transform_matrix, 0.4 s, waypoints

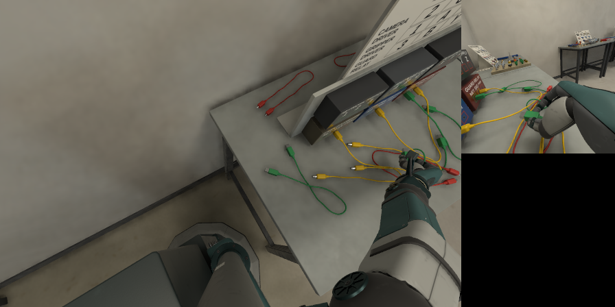R -25 764 71, -57 50 -65, 67 74 -1, 2, tips 16 35 122, 17 59 123, 7 45 63. Base. Head 149 69. Camera -109 202 674, -31 19 -93, 51 86 0
matrix: -0.481 0.667 -0.568 -0.025 0.443 0.745 0.499 0.764 0.756 -0.012 -0.654 0.071; gripper: 0.002; thumb: 0.016 0.035 0.122; index: 0.017 0.059 0.123; middle: 0.007 0.045 0.063
base: 0.000 0.000 0.000
head: 2.602 1.200

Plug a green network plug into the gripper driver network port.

matrix: -0.479 0.669 -0.567 -0.026 0.444 0.743 0.501 0.764 0.757 -0.012 -0.654 0.071; gripper: 0.000; thumb: 0.021 0.066 0.107; index: 0.022 0.029 0.107
base: 0.093 0.008 0.174
